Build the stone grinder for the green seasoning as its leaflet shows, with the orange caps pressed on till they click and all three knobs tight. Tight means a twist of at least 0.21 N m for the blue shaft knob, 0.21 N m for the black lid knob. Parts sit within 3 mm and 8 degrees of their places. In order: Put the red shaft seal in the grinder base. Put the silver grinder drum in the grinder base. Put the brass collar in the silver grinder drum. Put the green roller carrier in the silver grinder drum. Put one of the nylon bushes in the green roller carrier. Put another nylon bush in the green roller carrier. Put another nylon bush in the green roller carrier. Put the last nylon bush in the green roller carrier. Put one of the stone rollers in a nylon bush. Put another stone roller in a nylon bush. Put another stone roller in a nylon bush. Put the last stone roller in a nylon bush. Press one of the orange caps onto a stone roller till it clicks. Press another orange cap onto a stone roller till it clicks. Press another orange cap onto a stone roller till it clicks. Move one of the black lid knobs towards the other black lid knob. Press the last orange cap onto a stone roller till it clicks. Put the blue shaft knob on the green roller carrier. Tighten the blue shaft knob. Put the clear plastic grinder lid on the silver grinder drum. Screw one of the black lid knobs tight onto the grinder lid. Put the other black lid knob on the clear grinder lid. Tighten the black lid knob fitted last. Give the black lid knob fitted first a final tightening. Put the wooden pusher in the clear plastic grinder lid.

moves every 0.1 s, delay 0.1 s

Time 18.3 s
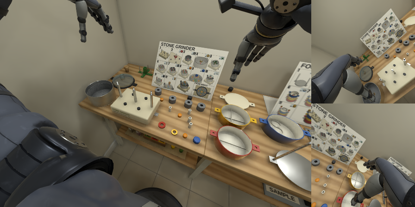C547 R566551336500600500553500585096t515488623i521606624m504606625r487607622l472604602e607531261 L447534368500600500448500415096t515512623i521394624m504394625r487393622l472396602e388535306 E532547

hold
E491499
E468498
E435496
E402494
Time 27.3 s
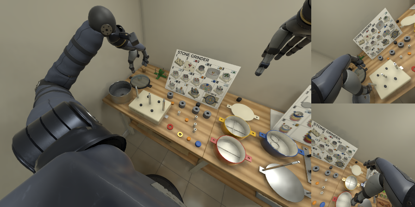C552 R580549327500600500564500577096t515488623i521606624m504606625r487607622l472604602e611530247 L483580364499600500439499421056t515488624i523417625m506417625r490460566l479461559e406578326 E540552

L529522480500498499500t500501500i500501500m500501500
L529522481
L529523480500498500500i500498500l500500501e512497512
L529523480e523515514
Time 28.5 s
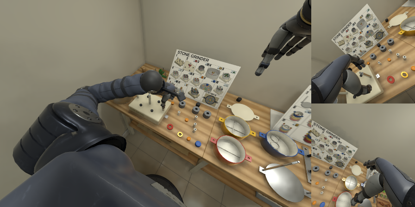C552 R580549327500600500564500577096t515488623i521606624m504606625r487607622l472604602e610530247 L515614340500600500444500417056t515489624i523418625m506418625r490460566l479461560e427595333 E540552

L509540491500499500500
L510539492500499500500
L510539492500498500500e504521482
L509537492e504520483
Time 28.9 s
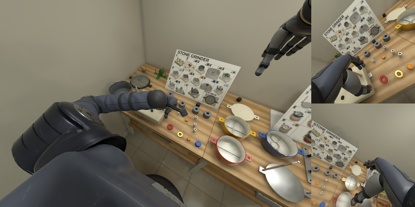C552 R580549327500600500564500577096t515488623i521606624m504606625r487607622l472604602e611530247 L520632337500600499446499416056t515489624i523418625m506418625r490460566l479461560e428603327 E540552

L508533493
L506524495500499500500
L504516497
L502509498
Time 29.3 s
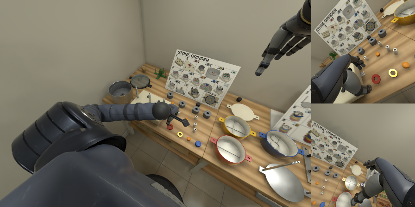C552 R580549327500600500564500577096t515488623i521606624m504606625r487607622l472604602e611530247 L523645334500600499448499415056t515489624i523418625m506418625r490460566l479461560e430610321 E540552

hold
hold
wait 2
L500502500t500499500
L500506500t500491500i500504500m500504500r500500499l500500499
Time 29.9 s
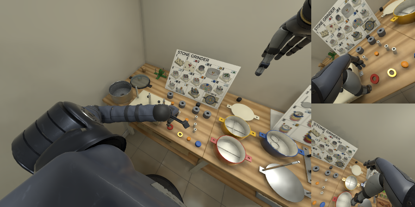C552 R580549327500600500564500577096t515488623i521606624m504606625r487607622l472604602e611530247 L523646334500600499448499415056t515489624i523418625m506418625r490460566l479461560e431611320 E540552

L500510500t500497500i500503500m500503500r500500501
L500513500t500490499i500505500m500505499r500500499
L500516500501500499500t500502500i500501500m500501500r500500501
L500519501m500499500
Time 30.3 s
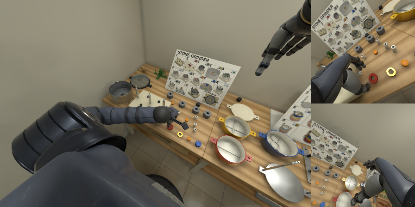C552 R580549327500600500564500577096t515488623i521606624m504606625r487607622l472604602e611530247 L523651334500600500448499415044t515481624i523422625m506422625r490460566l478461559e430612319 E540552

L500520500i500499500l500500501
L500519500
L500516500
L500514500
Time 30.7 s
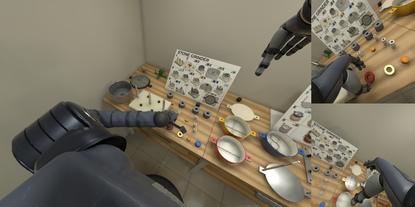C552 R580549327500600500564500577096t515488623i521606624m504606625r487607622l472604602e611530247 L523659334500600500448500415049t515485624i523421625m506420625r490460567l478461560e429614316 E540552

L500511500
L500507500
L500503500
hold
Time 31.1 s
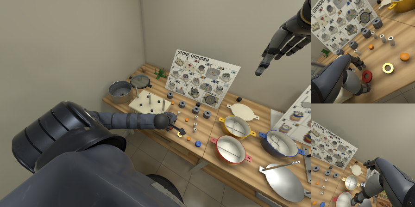C552 R580549327500600500564500577096t515488623i521606624m504606625r487607622l472604602e611530247 L523663334500600500448500415049t515485624i523421625m506420625r490460567l478461560e429615314 E540552

L500500500
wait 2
L500501500
L500502500
L500503500
L500503500
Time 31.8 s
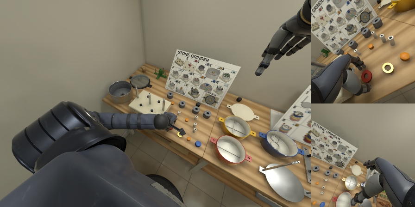C552 R580549327500600500564500577096t515488623i521606624m504606625r487607622l472604602e611530247 L523664334500600500448500415049t515485624i523421625m506420625r490460567l478461560e429615314 E540552

L501503500
L501503500
L500503500
L500503500
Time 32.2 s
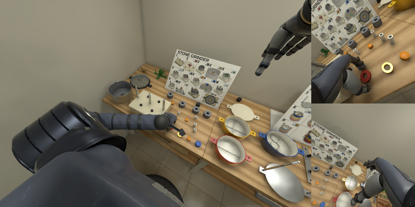C552 R580549327500600500564500577096t515488623i521606624m504606625r487607622l472604602e611530247 L524665335500600500448500415049t515485624i523421625m506420625r490460567l478461560e429615314 E540552

hold
L500500500
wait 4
Lt500501500
Lt500496500i500503500m500503500
Lt500494500i500505500m500505500
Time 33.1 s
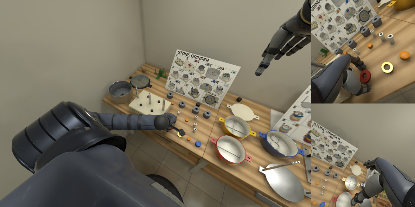C552 R580549327500600500564500577096t515488623i521606624m504606625r487607622l472604602e611530247 L524666335500600500448500415050t515486624i523421625m506420625r490460567l478461560e429615314 E540552

Lt500495500i500505500
Lt500495500i500505500m500505500
Lt500496500i500505500m500505500
Lt500496500i500505500m500505500
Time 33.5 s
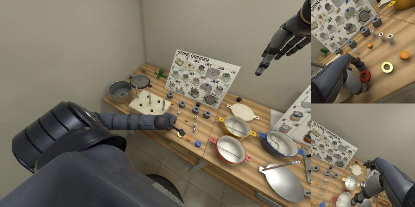C552 R580549327500600500564500577096t515488623i521606624m504606625r487607622l472604602e611530247 L524666335500600500448500415040t515481625i523427625m506426625r490460567l478461560e429615314 E540552

Lt500495500i500505500m500505500
Lt500499500i500501500m501500500
Lt500494499i500502500m500501500r500500499l501500499
Lt501489498i500503499m500503499r500500497l501500497
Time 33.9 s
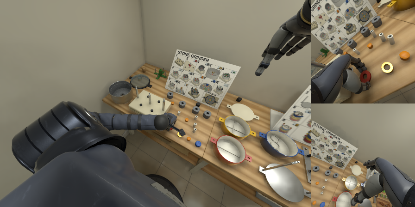C552 R580549327500600500564500577096t515488623i521606624m504606625r487607622l472604602e611530247 L524666335500600500448500415035t515480625i524431626m506430625r490460567l478461560e429615314 E540552

Lt501487497i499505498m499505498
Lr500500497l501500497
Lt501488498i499507499m500507498r500500497l501500498
Lr500500497l500500498
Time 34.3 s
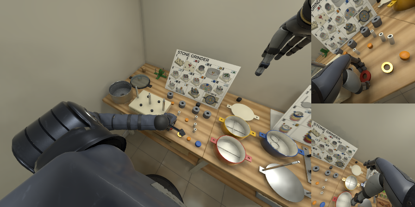C552 R580549327500600500564500577096t515488623i521606624m504606625r487607622l472604602e611530247 L524666335500600500448500415033t515478624i523431625m506429625r490460563l479461557e429615314 E540552

Lr500500497l500500498
Lr500500497l500500498
hold
L500500500t501487497r500499498l500499498
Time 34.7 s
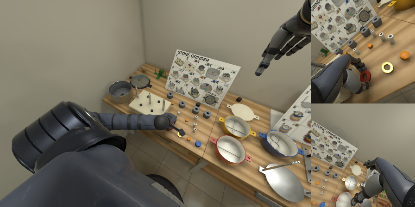C552 R580549327500600500564500577096t515488623i521606624m504606625r487607622l472604602e611530247 L524666335500600500448500415032t515478625i524431626m506430625r490460559l479460554e429615314 E540552

L500499500
L500498499
L500496499r499499498l500499499
L500494500
L500491500
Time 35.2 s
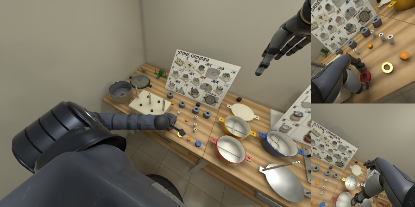C552 R580549327500600500564500577096t515488623i521606624m504606625r487607622l472604602e611530247 L523665334500600500448500415032t515478624i524431626m506430625r490459557l478459552e429615314 E540552

L500490500r500498499l500499499
L500490500
L500490500
L500491500
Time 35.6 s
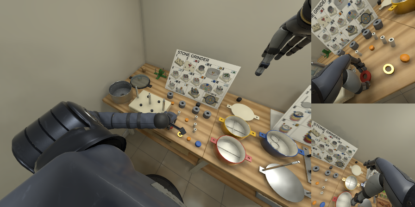C552 R580549327500600500564500577096t515488623i521606624m504606625r487607622l472604602e611530247 L524661334500600500448500415032t515478624i524431626m506430625r490458556l478458551e429615315 E540552

L499493500
L500494500
L500496500
L500498500
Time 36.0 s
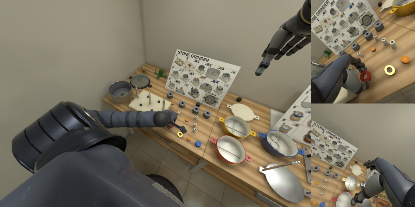C552 R580549327500600500564500577096t515488623i521606624m504606625r487607622l472604602e611530247 L523658335500600500448501415032t515478624i524431626m506430625r490457556l478458551e429614315 E540552

hold
hold
L500495501
L501488502
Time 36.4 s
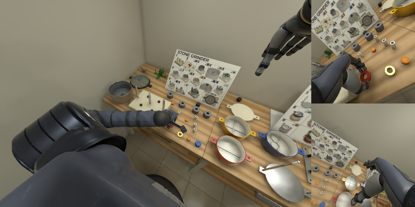C552 R580549327500600500564500577096t515488623i521606624m504606625r487607622l472604602e611530247 L523657335500600500448500415032t515478624i524431626m506430625r490457556l478458551e429614316 E540552

L502478504
L503471505
L504464507
L505460508500500501500e514492517
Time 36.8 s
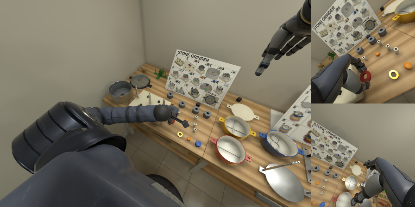C552 R580549327500600500564500577096t515488623i521606624m504606625r487607622l472604602e611530247 L525645337501600500448501415032t515478624i524431626m506430625r490457556l478458551e432612320 E540552

L505458509e516491518
L504459509e516491517
L502461509e514491516
L499464511e511489515
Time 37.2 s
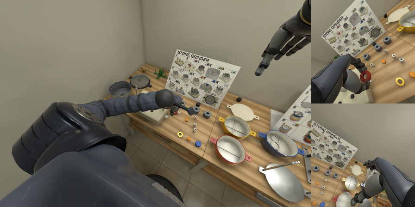C552 R580549327500600500564500577096t515488623i521606624m504606625r487607622l472604602e611530247 L526627341500600500448500415032t515478624i524431626m506430625r490457556l478458551e438608327 E540552

L490473516
L481484520
L472493523
L467498525
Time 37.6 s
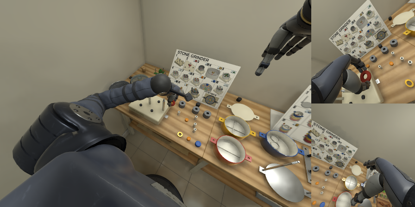C552 R580549327500600500564500577096t515488623i521606624m504606625r487607622l472604602e610530247 L520619348500600500448500415032t515478624i524431626m506430625r490457556l478458551e435603330 E540552

L466500526
L466500526
L466499527500499500500
L467500527
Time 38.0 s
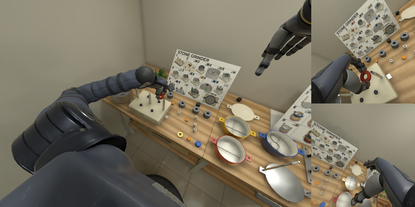C552 R580549327500600500564500577096t515488623i521606624m504606625r487607622l472604602e611530247 L506619359500600500448500415032t515478624i524431626m506430625r490457556l478458551e417593328 E540552

L470500524
L474500521
L481499515
L488499509
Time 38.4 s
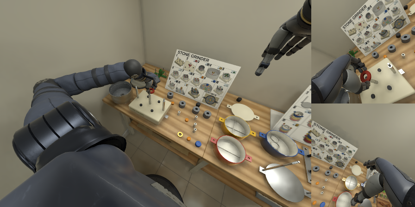C552 R580549327500600500564500577096t515488623i521606624m504606625r487607622l472604602e611530247 L493619369500600500448500414032t515478624i524432626m506430625r490457556l478458551e405579325 E540552

L495500505
hold
hold
hold
L500502499
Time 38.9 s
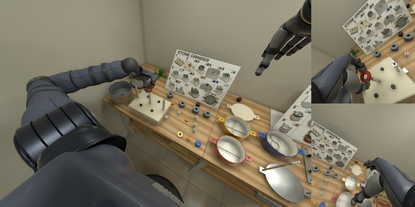C552 R580549327500600500564500577096t515488623i521606624m504606625r487607622l472604602e611530247 L491619371500600500448500414032t515478624i524432626m506430625r490457556l478458551e402575324 E540552

L500504499
L500508500
L500511501
L500512501
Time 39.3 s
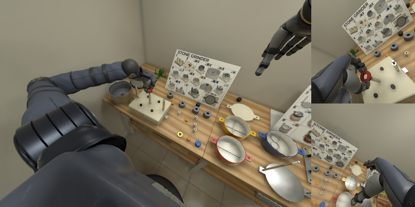C552 R580549327500600500564500577096t515488623i521606624m504606625r487607622l472604602e611530247 L491621371500600500448500414032t515478624i524432626m506430625r490457556l478458551e402576323 E540552

L500511501
L500509500
L500506500
hold
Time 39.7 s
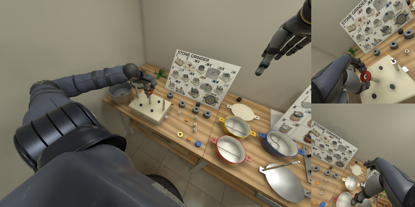C552 R580549327500600500564500577096t515488623i521606624m504606625r487607622l472604602e611530247 L491626371500600500448500414032t515478624i524432626m506430625r490457556l478458551e403579322 E540552

hold
hold
L500501500
L500503500
L500505499
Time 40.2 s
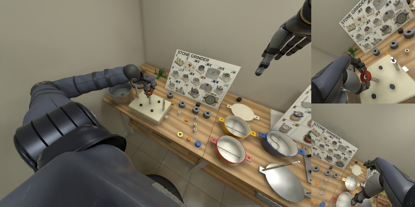C552 R580549327500600500564500577096t515488623i521606624m504606625r487607622l472604602e611530247 L491626372500600500448500414032t515478624i524432626m506430625r490457556l478458551e403580322 E540552

L500506499
L500506500
L500506500t500495499i500503499m500503500
L500500500t499505503i501500501m500500502r500503510l501503509
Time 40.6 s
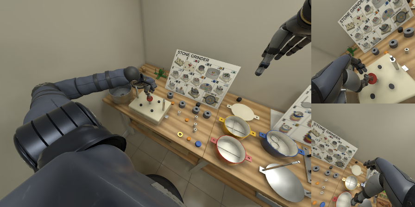C552 R580549327500600500564500577096t515488623i521606624m504606625r487607622l472604602e611530247 L491629371500600500448500414014t516466622i523437624m506436623r490457556l478458551e403581322 E540552

Lt499504503i501501501m500501502
Lt499501502i501502501m500503501
Lt500496500i500504500m500505500
Lt500494500i500505500m500505500
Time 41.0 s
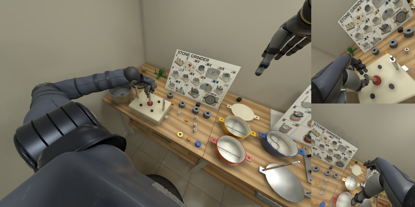C552 R580549327500600500564500577096t515488623i521606624m504606625r487607622l472604602e611530247 L491629371500600500448500414013t515468624i524440625m506439625r490460566l479461560e403581322 E540552

Lt500495500i500505500m500505500
Lt500496500i500505500m500505500
Lt500495500i500505500m500505500
L500498500t500506500i500493500m500493500
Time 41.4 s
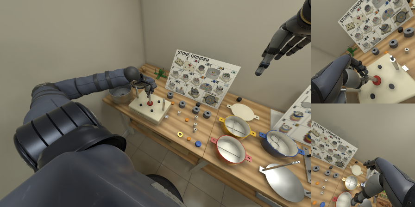C552 R580549327500600500564500577096t515488623i521606624m504606625r487607622l472604602e611530247 L491629371500600500448500414003t515463625i524445626m506445625r490460566l479461560e403581322 E540552

L500493500t500517499i500483500m500482500
L500487500t500527498i500479500m500479499
L499479500t500527499i499478500m500478500
L495475502t500525500i500473500m500474500
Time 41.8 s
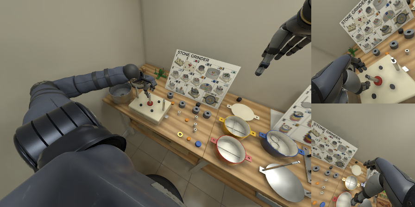C552 R580549327500600500564500577096t515488623i521606624m504606625r487607622l472604602e611530247 L491625371500600500448500414041t516483624i524428626m506426625r490460566l479461560e403579322 E540552

L487478507500499500500t500518501i500478500m500478500
L479484512500497500500i500486499
L470492516499496500500
L464498518499496500500m500499500
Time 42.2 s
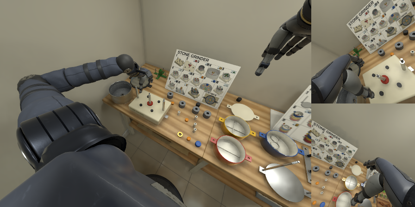C552 R580549327500600500564500577096t515488623i521606624m504606625r487607622l472604602e610530247 L484616375500600500451500413088t515505625i524402625m506402625r490460566l479461560e399572322 E540552

L462500519500495500500
L463499520500495500500
L464501519500495501500
L464504519500496501500
